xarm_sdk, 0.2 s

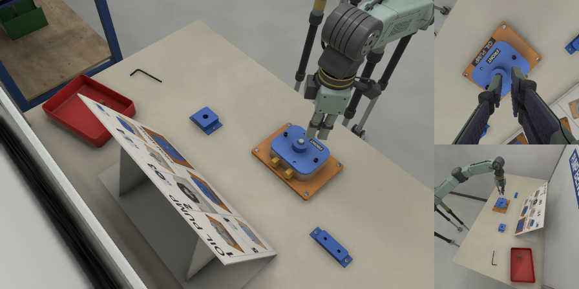R 735 347 155, 0 0 -100, 74 68 0, 13. Base. Camera 1191 578 766, -36 -45 -82, -78 63 -1
arm.set_servo_cartesian([735.1, 347.3, 155.5, 179.8, -0.2, 132.6])
arm.set_gripper_position(92)
base.move(0.0, 0.0, 0.0)

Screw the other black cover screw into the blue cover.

arm.set_servo_cartesian([735.9, 337.9, 170.6, 180.2, 0.2, 158.2])
